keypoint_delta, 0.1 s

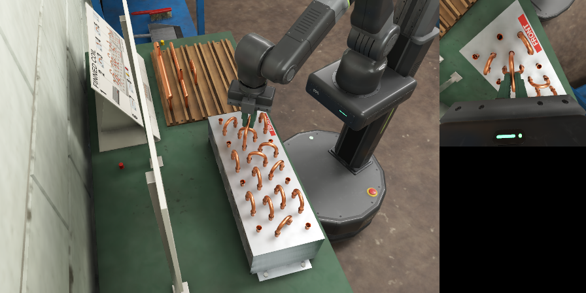R 84 746 680, 0 100 0, 96 0 -26, 8. Base. Camera 926, 1 78 62, 100 -1 0

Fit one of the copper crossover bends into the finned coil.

R500501500482499505517500495 B500500500
